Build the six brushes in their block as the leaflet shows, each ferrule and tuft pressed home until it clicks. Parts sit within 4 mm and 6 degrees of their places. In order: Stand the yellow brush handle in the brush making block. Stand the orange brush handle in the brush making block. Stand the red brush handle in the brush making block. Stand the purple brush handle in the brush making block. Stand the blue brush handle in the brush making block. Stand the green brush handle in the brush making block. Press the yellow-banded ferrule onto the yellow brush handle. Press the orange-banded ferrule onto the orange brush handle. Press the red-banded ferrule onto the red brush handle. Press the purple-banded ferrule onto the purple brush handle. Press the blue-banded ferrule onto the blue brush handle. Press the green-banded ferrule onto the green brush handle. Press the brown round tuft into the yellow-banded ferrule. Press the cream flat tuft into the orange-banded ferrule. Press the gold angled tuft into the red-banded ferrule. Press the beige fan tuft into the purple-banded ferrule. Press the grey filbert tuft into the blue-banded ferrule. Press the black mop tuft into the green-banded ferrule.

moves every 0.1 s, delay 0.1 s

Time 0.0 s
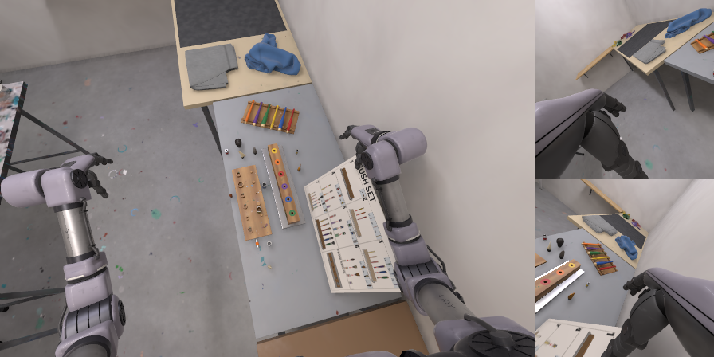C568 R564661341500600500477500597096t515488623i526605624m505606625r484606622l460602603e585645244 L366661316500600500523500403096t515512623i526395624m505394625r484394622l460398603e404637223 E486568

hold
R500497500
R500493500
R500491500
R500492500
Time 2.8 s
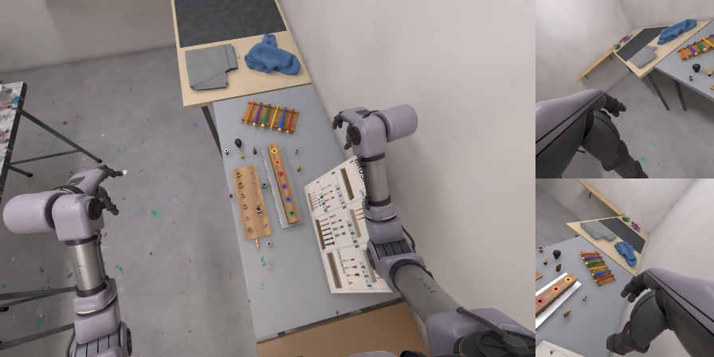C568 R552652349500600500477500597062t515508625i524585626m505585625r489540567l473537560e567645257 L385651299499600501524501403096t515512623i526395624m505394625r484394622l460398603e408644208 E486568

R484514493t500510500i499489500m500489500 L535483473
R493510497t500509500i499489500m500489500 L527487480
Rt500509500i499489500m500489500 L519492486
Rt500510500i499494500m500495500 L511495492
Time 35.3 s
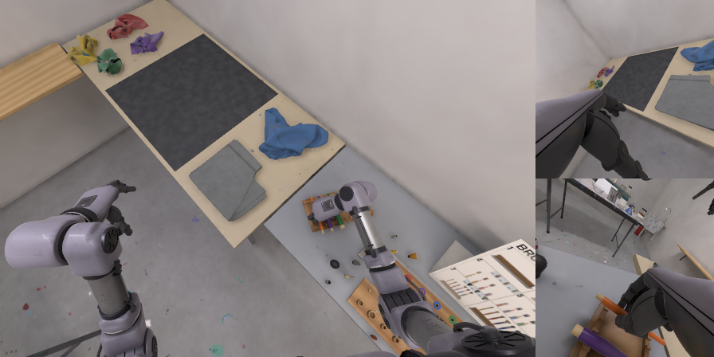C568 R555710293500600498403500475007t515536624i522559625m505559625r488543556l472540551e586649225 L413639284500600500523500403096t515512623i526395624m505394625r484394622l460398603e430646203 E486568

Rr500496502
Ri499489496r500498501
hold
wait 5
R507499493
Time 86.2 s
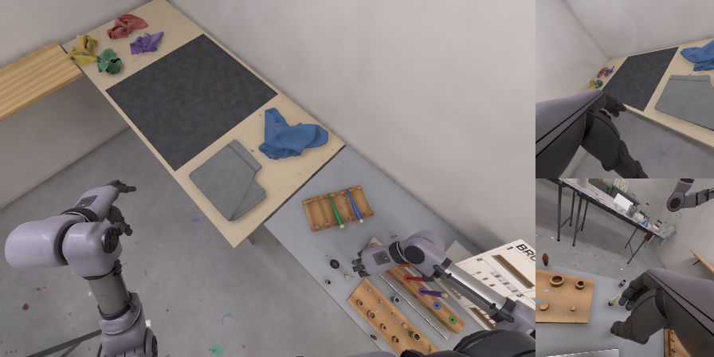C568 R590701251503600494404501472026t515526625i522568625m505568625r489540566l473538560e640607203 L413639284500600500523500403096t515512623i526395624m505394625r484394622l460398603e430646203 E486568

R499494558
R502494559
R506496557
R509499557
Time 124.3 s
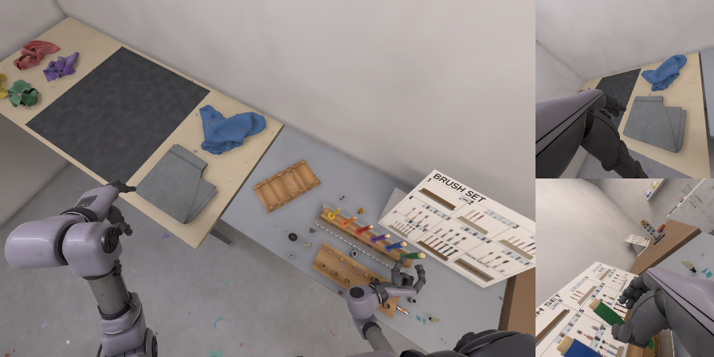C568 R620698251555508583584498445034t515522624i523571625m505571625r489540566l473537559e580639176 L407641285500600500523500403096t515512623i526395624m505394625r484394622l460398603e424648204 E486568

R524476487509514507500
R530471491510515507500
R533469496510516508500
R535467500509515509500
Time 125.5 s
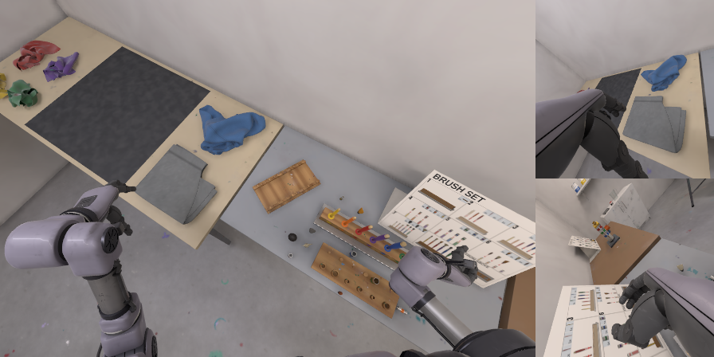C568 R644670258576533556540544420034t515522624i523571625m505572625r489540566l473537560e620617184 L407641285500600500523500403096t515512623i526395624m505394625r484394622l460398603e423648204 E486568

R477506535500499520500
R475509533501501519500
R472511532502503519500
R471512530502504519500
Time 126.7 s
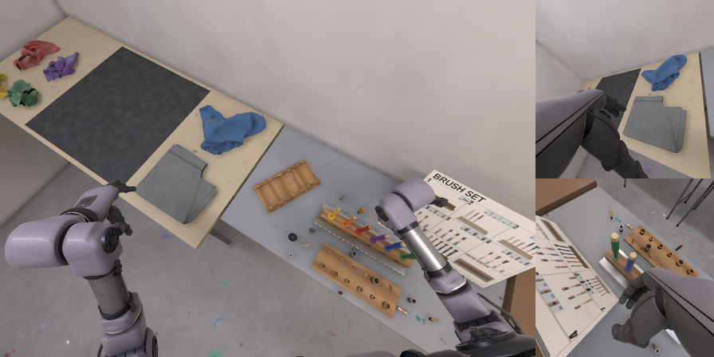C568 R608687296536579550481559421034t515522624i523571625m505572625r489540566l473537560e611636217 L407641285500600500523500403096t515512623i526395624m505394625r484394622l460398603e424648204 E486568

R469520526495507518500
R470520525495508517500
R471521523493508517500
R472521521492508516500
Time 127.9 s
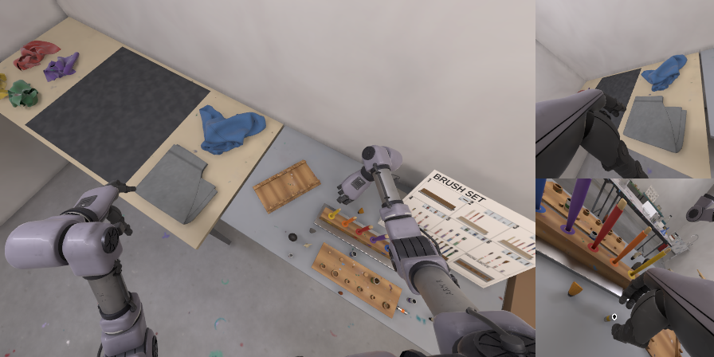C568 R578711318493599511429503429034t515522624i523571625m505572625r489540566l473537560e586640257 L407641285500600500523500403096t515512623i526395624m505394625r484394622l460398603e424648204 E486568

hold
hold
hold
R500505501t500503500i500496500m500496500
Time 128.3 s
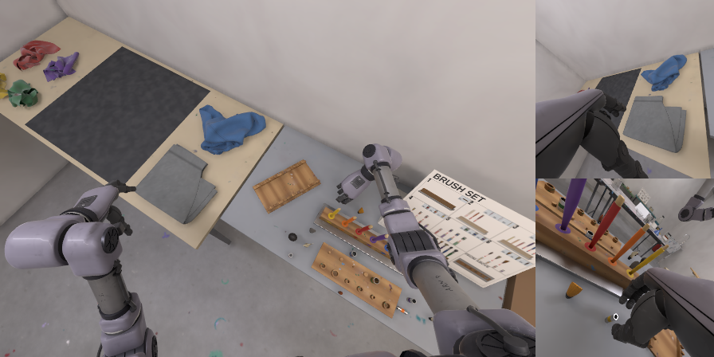C568 R578712318491599509427500431034t515522624i523571625m505572625r489540566l473537560e586639259 L407641285500600500523500403096t515512623i526395624m505394625r484394622l460398603e424648204 E486568

R501510500t500504500i500495500m500495500
R500513500m500495500
R501513501t500503500
R500512500t500505499i500497499m500497499l500500499
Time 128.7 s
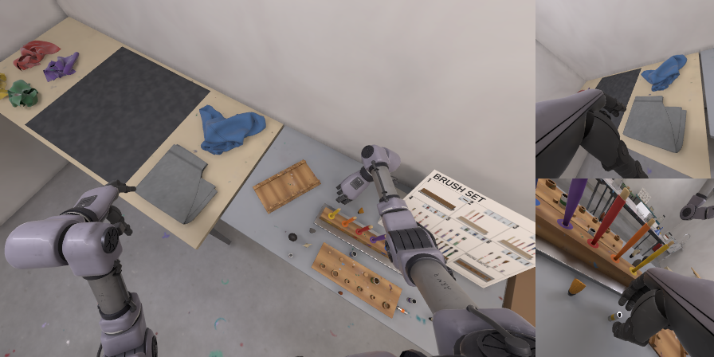C568 R578716318491599509427500431026t515525624i522567625m505567625r489540566l473537560e584639260 L407641285500600500523500403096t515512623i526395624m505394625r484394622l460398603e424648204 E486568

R500508500t500499500i500499500m500499500l500501500
Rt500499500
R500501500t501505499i500497499m500497499r500500499l500500499
Rt500500501i500501500m500501500r500500501l500499500
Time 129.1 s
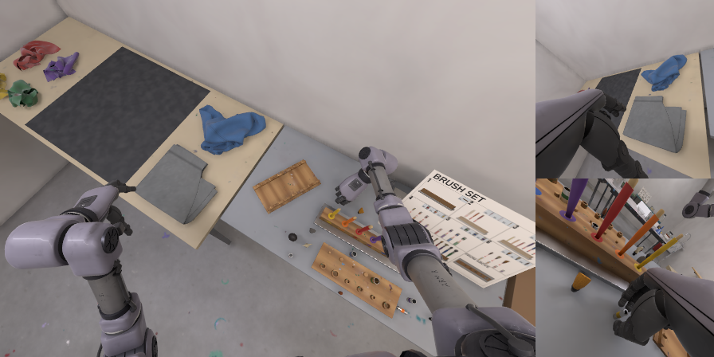C568 R578719318491599509427500431023t515527624i522565625m505565625r489540566l473538559e582638263 L407641285500600500523500403096t515512623i526395624m505394625r484394622l460398603e424648204 E486568

Rt500501500i500499500m500500499r500500501
Rt500498501i500501501m500500501r500500501l500500501
Rt500503500i500496500m500496500
Rt500504500i500496500
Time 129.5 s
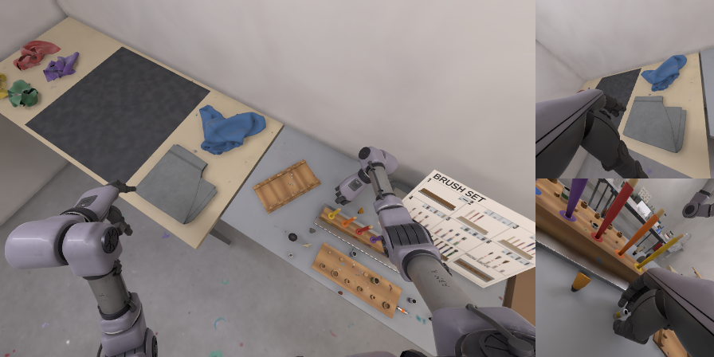C568 R578719318492599509427500431021t515528624i522564625m505564625r489540567l473537559e582638263 L407641285500600500523500403096t515512623i526395624m505394625r484394622l460398603e424648204 E486568

Rt500505500i500495500m500495500
Rt500504500i500496500m500496500
Rt500503500i500495500m500496500
Rt500504500i500495500m500495500
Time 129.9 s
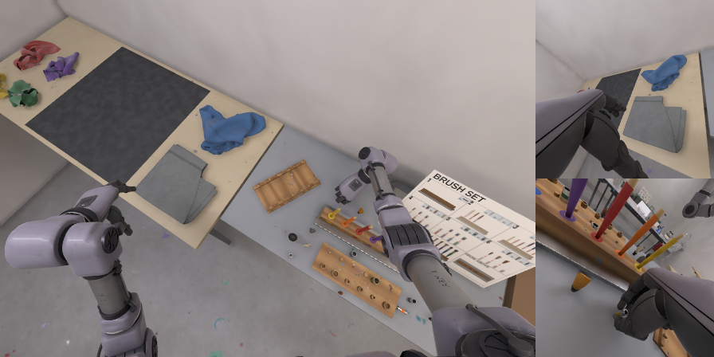C568 R578719318492599509427500431010t515534624i521559625m505559625r489540567l473538560e582638263 L407641285500600500523500403096t515512623i526395624m505394625r484394622l460398603e424648204 E486568

Ri500495500m500496500
Rt500504500i500495500m500495500
Rt500502499i500498499m500499499
Rt501508497i500496498m500497498r500500498l500500498
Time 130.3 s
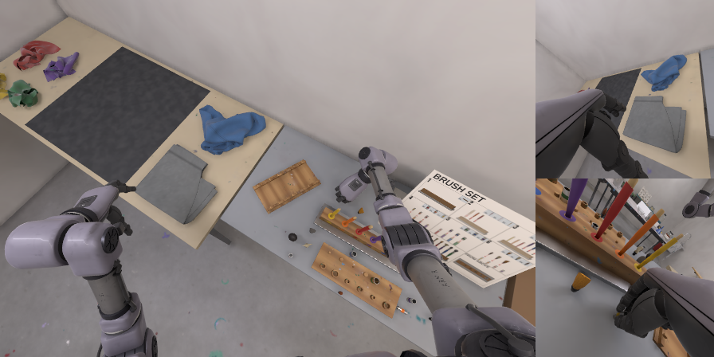C568 R578719318492599509427500431004t515535625i521554626m505554626r489540567l473538560e582638263 L407641285500600500523500403096t515512623i526395624m505394625r484394622l460398603e424648204 E486568

Rt501515495i500494497m500495497r500500497
R500499500t501516494i499493497m500493497r500500497l500500497
R500493500r500500497
R501487500t501513495i499492497m500492496r500500497l500500498
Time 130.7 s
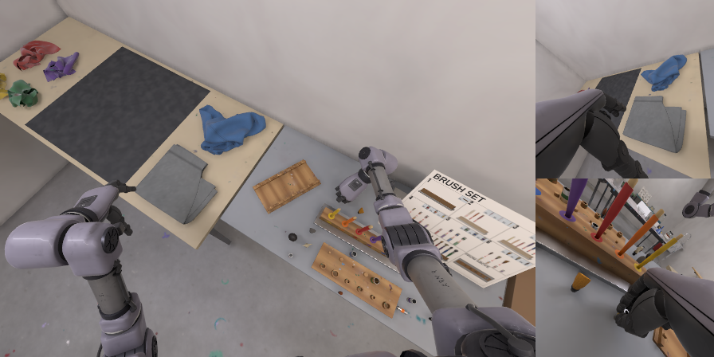C568 R578719318492599509427500431001t515538623i521554625m505555625r489540564l473538557e582638263 L407641285500600500523500403096t515512623i526395624m505394625r484394622l460398603e424648204 E486568

R501484500r500500497l500500498
R500485500r500500497l500500498
R500491500
Rr500501497l500501498
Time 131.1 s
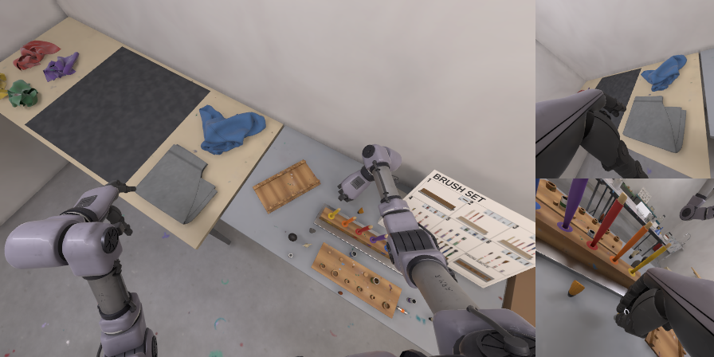C568 R578713318492599509427500431001t515538623i521554625m505555625r489540560l473538555e585639259 L407641285500600500523500403096t515512623i526395624m505394625r484394622l460398603e424648204 E486568

hold
hold
R498492499499501500500r500501498l500501498
R496482497499503500500
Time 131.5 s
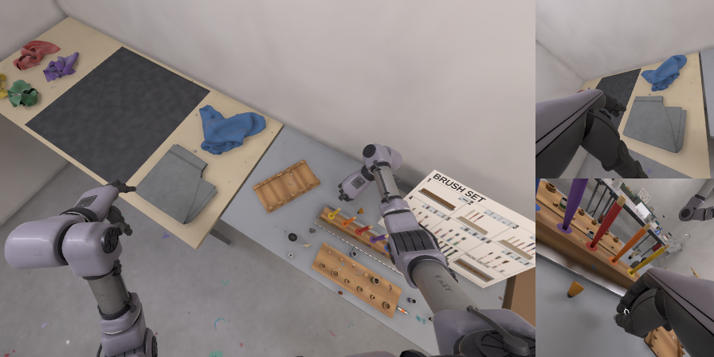C568 R578712318492599509427500431001t515538623i521554625m505555625r488541557l473539553e586639259 L407641285500600500523500403096t515512623i526395624m505394625r484394622l460398603e424648204 E486568

R493471492499504500500
R490464488499504501500
R486459485499505501500
R483455483498506501500
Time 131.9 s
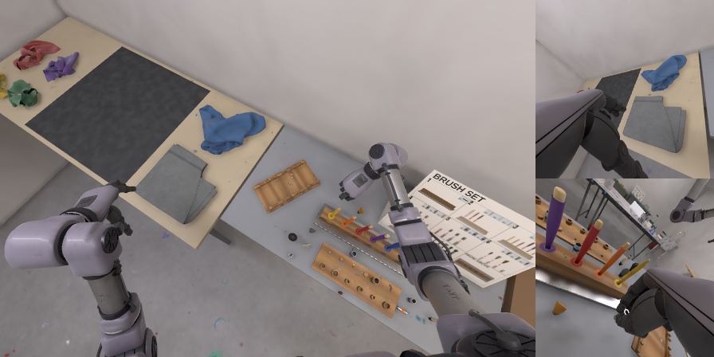C568 R575699314492599508424499436001t515538623i521553625m505555625r488542556l472539551e592640252 L407641285500600500523500403096t515512623i526395624m505394625r484394622l460398603e423648204 E486568

R482457480497506501500
R481459478497507501500
R481463476497508502500
R482470475497508502500
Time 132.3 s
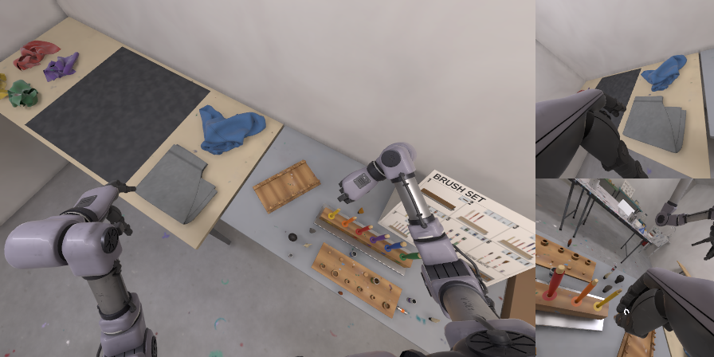C568 R567682306493600507418498443001t515538623i521553625m505555625r488542556l472539551e603638242 L407641285500600500523500403096t515512623i526395624m505394625r484394622l460398603e423648204 E486568

R486482477497508502500
R490493481498507502500
R495503489498505502500
R498508496499502501500
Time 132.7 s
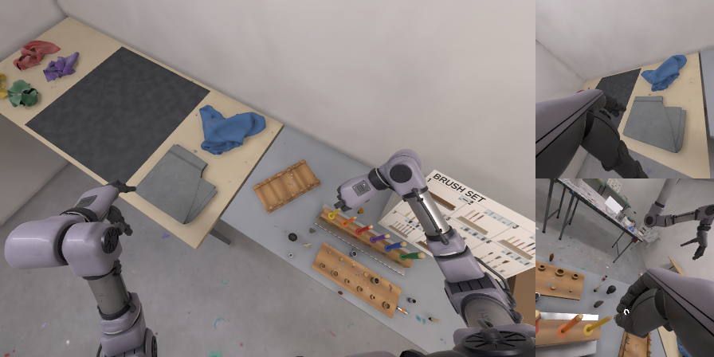C568 R562675297492600504412495452001t515538623i521553625m505555625r488542556l472539551e612634235 L407641285500600500523500403096t515512623i526395624m505394625r484394622l460398603e423648204 E486568

R499507500
hold
hold
hold
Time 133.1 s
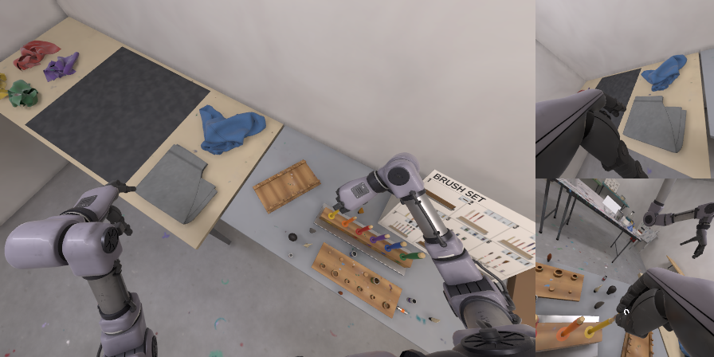C568 R562677296491600504412494453001t515538623i521553625m505555625r488542556l472539551e611635233 L407641285500600500523500403096t515512623i526395624m505394625r484394622l460398603e424648204 E486568

R500500500
R500501500500500501500
R501502500
R501503500
R501503500
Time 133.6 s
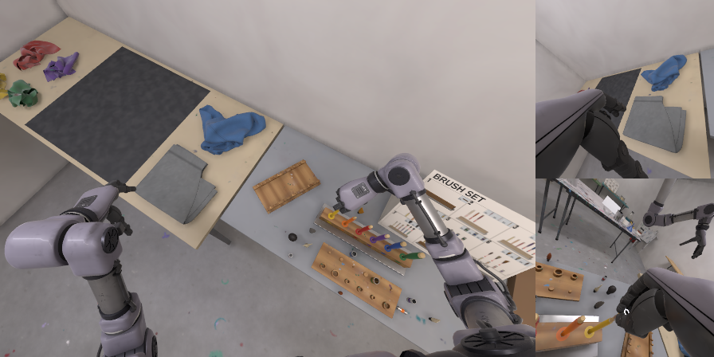C568 R562678296490599504412493453001t515538623i521553625m505555625r488542556l472539551e611635233 L407641285500600500523500403096t515512623i526395624m505394625r484394622l460398603e424648204 E486568

R500504500
R500504500
R500504500
R500505500
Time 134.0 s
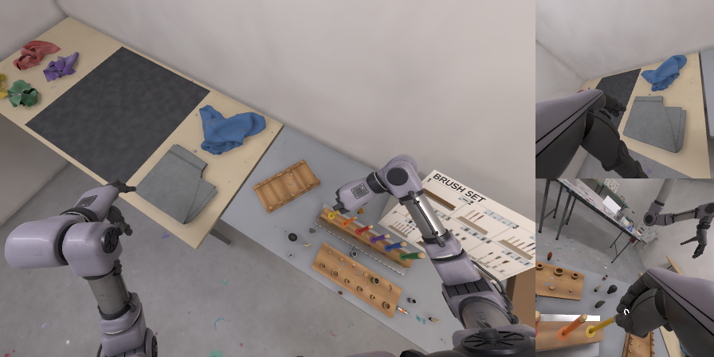C568 R562680296490599504412493453001t515538623i521553625m505555625r488542556l472539551e611635233 L407641285500600500523500403096t515512623i526395624m505394625r484394622l460398603e424648204 E486568

R500505500
R499505500
R500505500
R500505500
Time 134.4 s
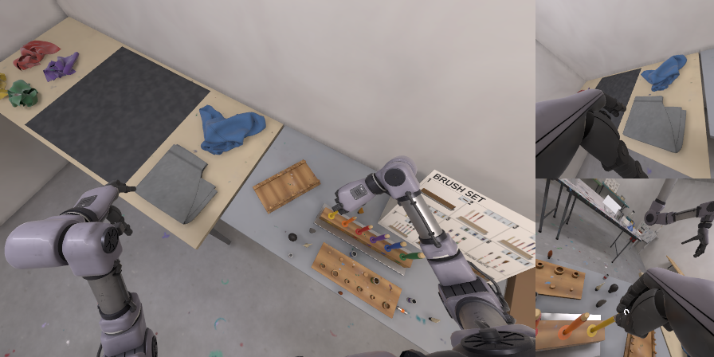C568 R562682296490599504412493453001t515538623i521553625m505555625r488542556l472539551e609636233 L407641285500600500523500403096t515512623i526395624m505394625r484394622l460398603e424648204 E486568

hold
hold
R500500499
hold
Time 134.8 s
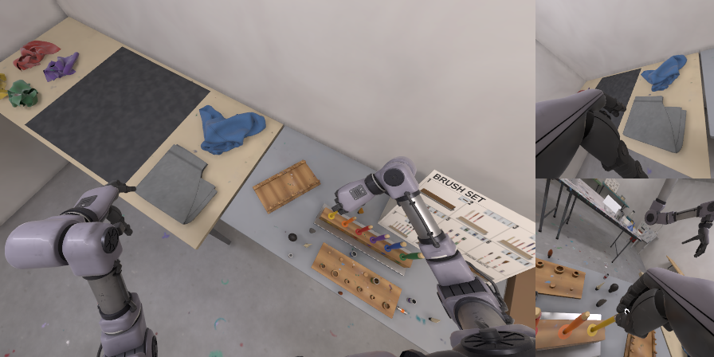C568 R562682296490599504412493453000t515538623i521553625m505555625r488542556l472539551e609637232 L407641285500600500523500403096t515512623i526395624m505394625r484394622l460398603e424648204 E486568

Rt500512496m500491496r500501500l500501499
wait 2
R500501500
Rt500507498i500497499m500496498
Rt500501500i500501500m500501500
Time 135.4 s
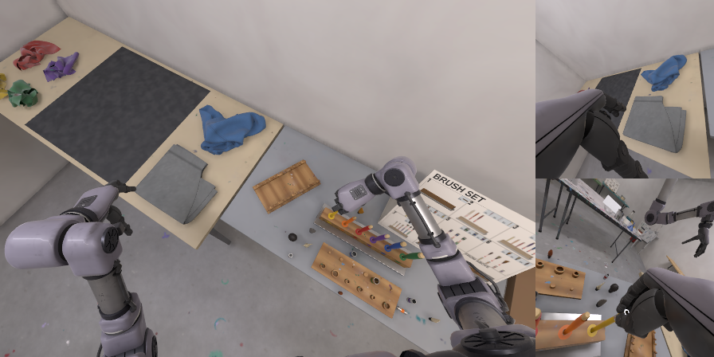C568 R562682296490599504412493453001t515538624i521553625m505554625r488543556l472540550e609637232 L407641285500600500523500403096t515512623i526395624m505394625r484394622l460398603e424648204 E486568

Rt500499500
Ri500501500
Rt500499500m500501500
Ri500501500
Rt500495500i501505500m500506500l500500501
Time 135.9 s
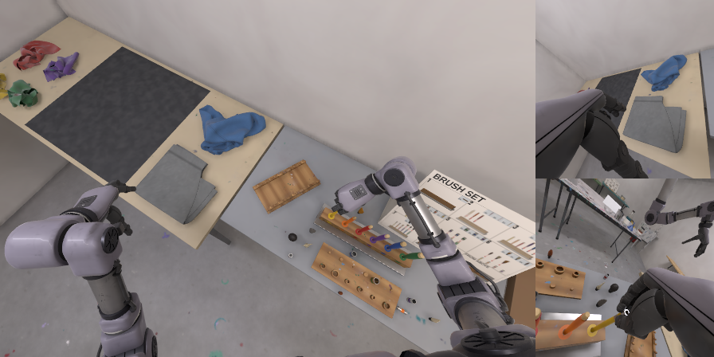C568 R562682296490599504412493453005t515536624i521555625m505556625r488543556l472540550e609637232 L407641285500600500523500403096t515512623i526395624m505394625r484394622l460398603e424648204 E486568

Rt500490500i501512500m500511500r500498505l500499504
Rt500491500r500497506
Rt500496500i501506500m500505500r500497507l500499504
Rr500499505l500499504
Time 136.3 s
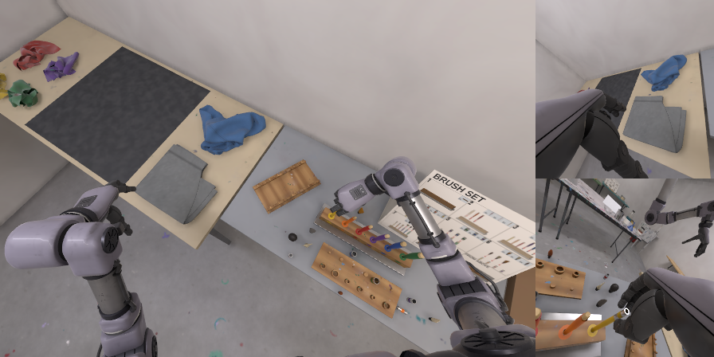C568 R562682296490599504412493453022t515528624i522564625m505566625r489541560l472539554e609637232 L407641285500600500523500403096t515512623i526395624m505394625r484394622l460398603e424648204 E486568

Rm500499500r500500504l500499504
R500495500l500499504
R500485500
R500477501500504500500
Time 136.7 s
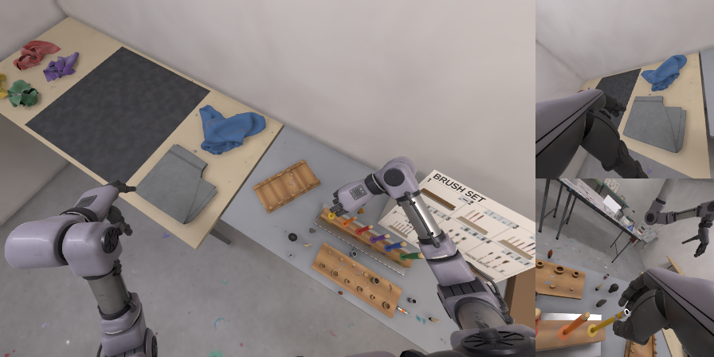C568 R562682296490599504412493453024t515527624i522566625m505566625r489540565l473538558e609636232 L407641285500600500523500403096t515512623i526395624m505394625r484394622l460398603e424648204 E486568

R499476502499511500500
R498477503498517500500
R497479504498519500500
R497482506499520500500
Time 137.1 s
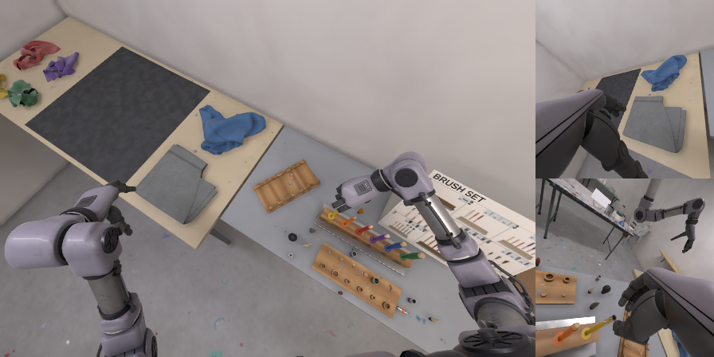C568 R561672297492600504406493465023t515527624i522566625m505566625r489540566l473538560e618629233 L407641285500600500523500403096t515512623i526395624m505394625r484394622l460398603e423648204 E486568

R496484507499520500500
R496485507499520500500
R497485508499519500500
R497486509499519500500
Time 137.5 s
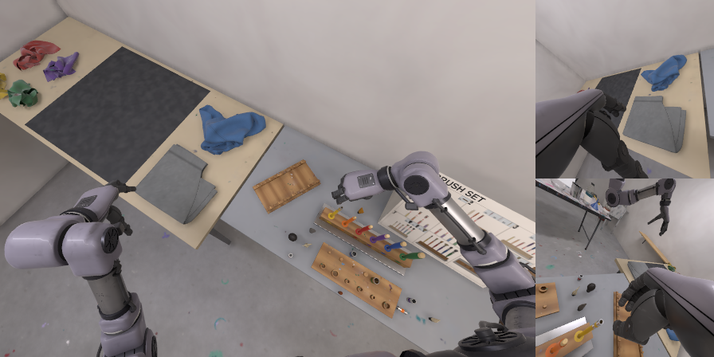C568 R560665300493600504400494494023t515527624i522566625m505566625r489540566l473538560e626620232 L407641285500600500523500403096t515512623i526395624m505394625r484394622l460398603e423648204 E486568

R497486510500519500500
R497486510500520500500
R497486510499520500500
R497486511499520500500
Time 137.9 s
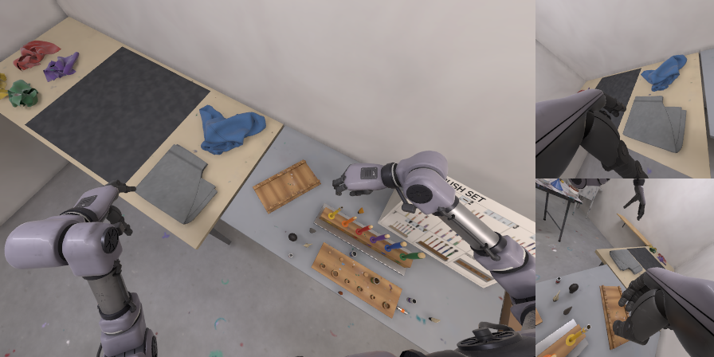C568 R559659304495600505403494522023t515527624i522566625m505566625r489540566l473538560e630615231 L407641285500600500523500403096t515512623i526395624m505394625r484394622l460398603e424648204 E486568

R497486511499519500500
R499487511499519500500
R499487512499520500500
R498487512499520499500
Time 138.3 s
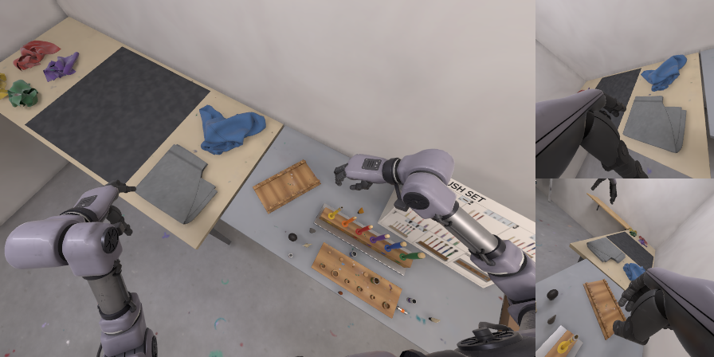C568 R558653308496600504413495549023t515527624i522566625m505566625r489540566l473538560e629617231 L407641285500600500523500403096t515512623i526395624m505394625r484394622l460398603e424648204 E486568

R498486512499519499500
R499487512499519499500
R500487512499520499500
R499488512499519499500
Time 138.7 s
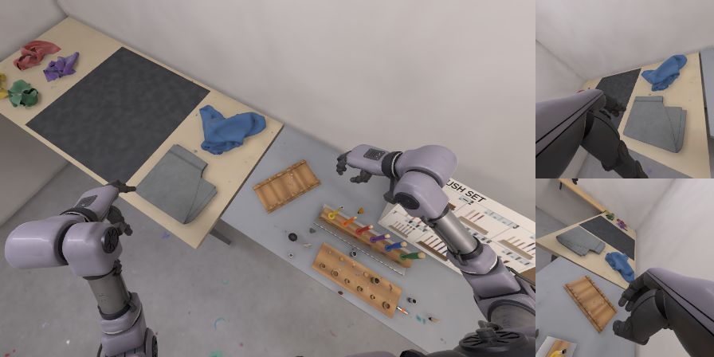C568 R558647314498600503430496571023t515527624i522566625m505566625r489540566l473538560e619628232 L407641285500600500523500403096t515512623i526395624m505394625r484394622l460398603e424648204 E486568

R499489512499519499500
R500491511499519499500
R500492510499520499500
R500495509499519499500
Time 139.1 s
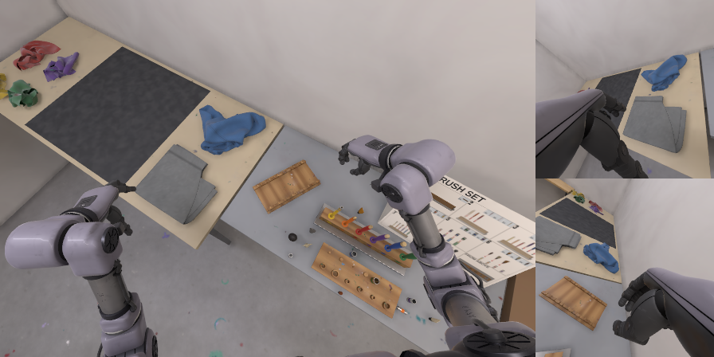C568 R558643318498600502453498588023t515527624i522566625m505566625r489540566l473538560e601641237 L407641285500600500523500403096t515512623i526395624m505394625r484394622l460398603e424648204 E486568

R500499508498517499500
R501502504498513499500
hold
R500501500
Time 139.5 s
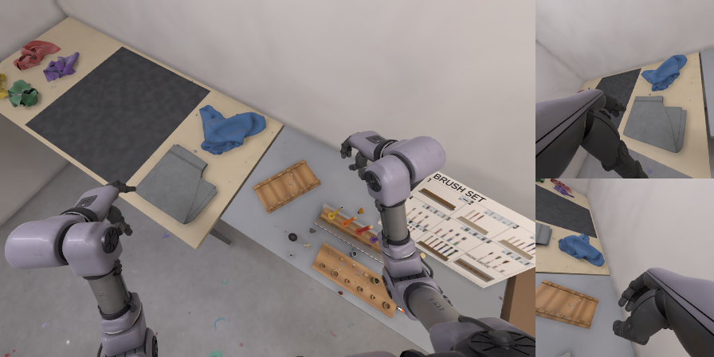C568 R558641322499600500476500597023t515527624i522566625m505566625r489540566l473538560e582647241 L407641285500600500523500403096t515512623i526395624m505394625r484394622l460398603e424648204 E486568

hold
hold
Lm500501500
Lm500515500r501508501l500501501
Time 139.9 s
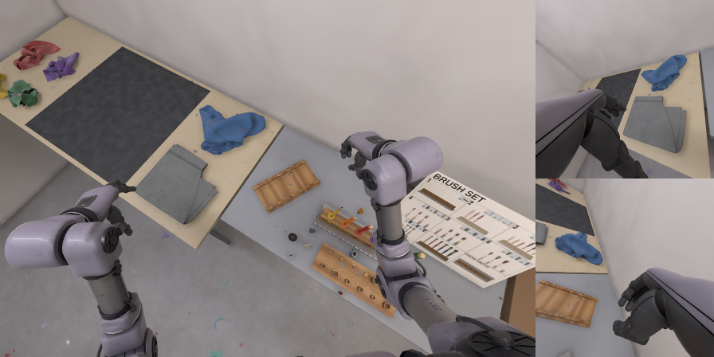C568 R558642322499600500477500597023t515527624i522566625m505566625r489540566l473538560e580648241 L407641285500600500523500403096t515512623i526395624m505394625r484394622l460398603e424648204 E486568

Lm500547485r503538496l504520506
Li500501500m500555465r505562470l511551497
Lm500542453r504553450l512561470
Lm500518464r502528454l508541452
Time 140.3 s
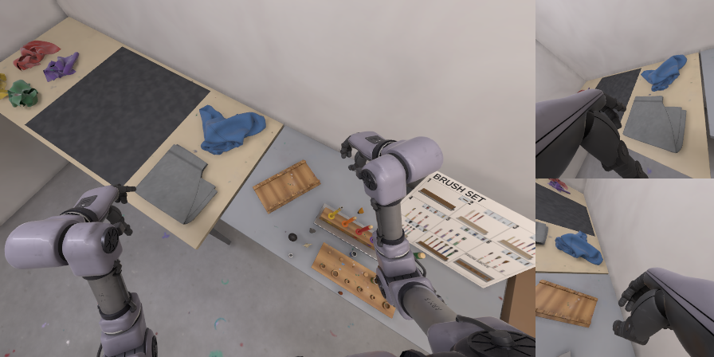C568 R558642322499600500477500597023t515527624i522566625m505566625r489540566l473538560e580648241 L407641285500600500523500403080t515512623i526395625m505439611r487434616l465422609e424648204 E486568

Lr500505473l502514463
Ll500501484
Lr500499495l500500495
Ll500499497 B500500499
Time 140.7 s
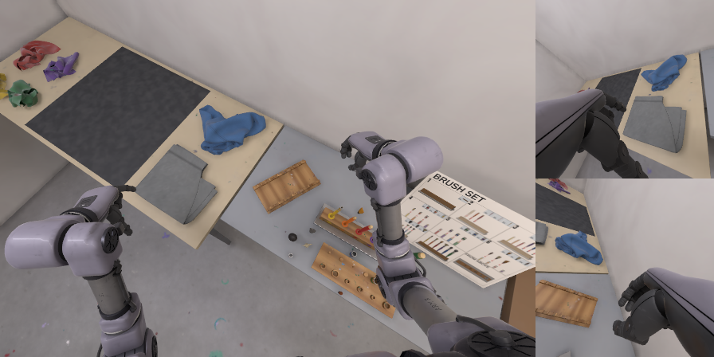C568 R558642322499600500477500597023t515527624i522566625m505566625r489540566l473538560e580648241 L407641285500600500523500403071t515512623i526396624m505457575r489460568l473463563e424648204 E486568

Lr500500499 B499500495
B499499489
B498499482
B498498475
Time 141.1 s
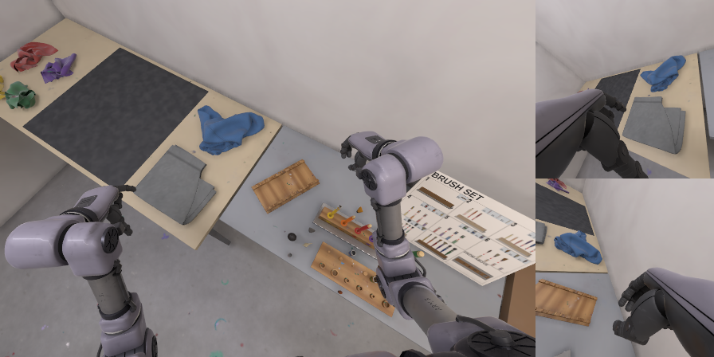C568 R558642321499600500477500597023t515527624i522566625m505566625r489540566l473538560e580648241 L407641286500600500523500403071t515512623i526396624m505457575r489460566l473462560e424648205 E486568

B497498470
R501500500 B496498464
B495497459
B495497453
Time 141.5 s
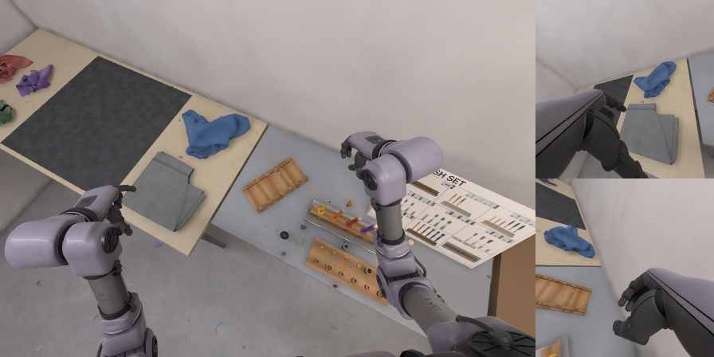C568 R563641322499600500477500597023t515527624i522566625m505566625r489540566l473538560e585647241 L412640287500600500523500403071t515512623i526396624m505457575r489460566l473462560e428647205 E486568

B495497448
B494497441
B493496438
B493496435
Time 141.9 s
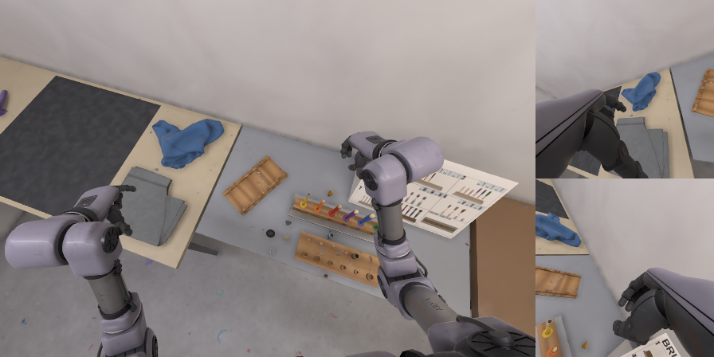C568 R562642320499600500479500598023t515527624i522566625m505566625r489540566l473538560e583648239 L410642287500600500521500402071t515512623i526396624m505457575r489460566l473462560e426649205 E486568

B493495429
B492495425
B492495423
B492496421
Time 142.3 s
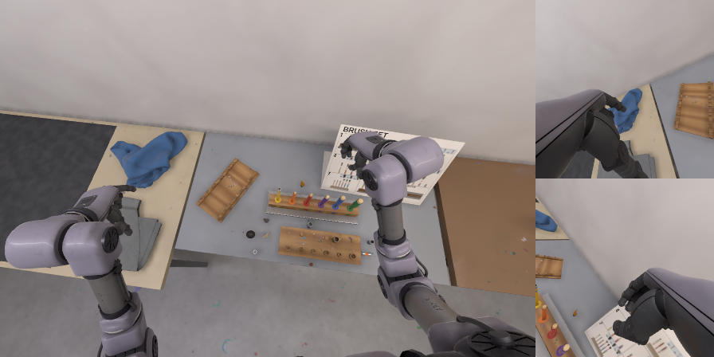C568 R563642320499600500479500598023t515527624i522566625m505566625r489540566l473538560e584649238 L411642287500600500521500402071t515512623i526396624m505457575r489460566l473462560e427649206 E486568

B491496419
B491495415
B491494412
B491494412
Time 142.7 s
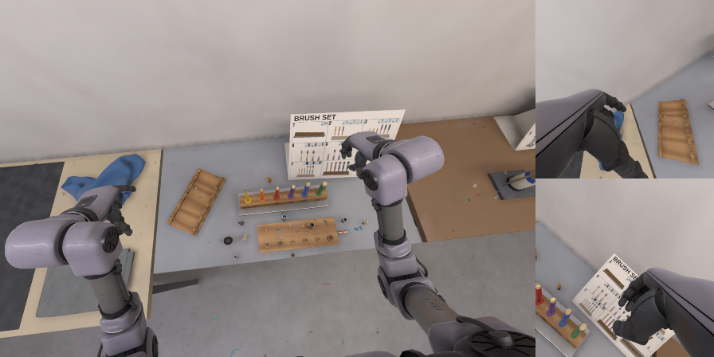C568 R564639321499600500480500598023t515527624i522566625m505566625r489540566l473538560e584646239 L412639290500600500520500402071t515512623i526396624m505457575r489460566l473462560e426646208 E486568

B490495410
B490495410
B490495412
B491495412
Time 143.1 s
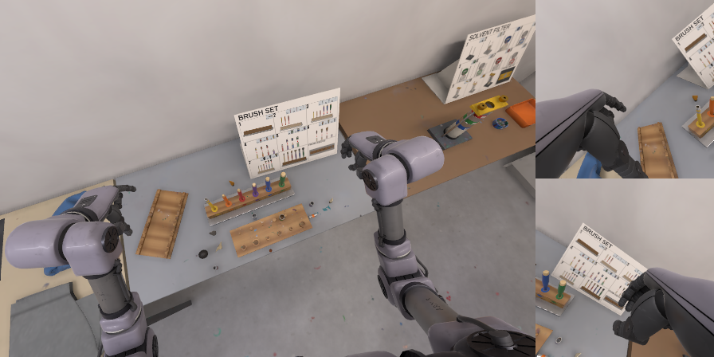C568 R567642318499600500479500598023t515527624i522566625m505566625r489540566l473538560e587648237 L415641286500600500520500402071t515512623i526396624m505457575r489460566l473462560e430648205 E486568

B491495414
B491495415
B491495416
B491495418
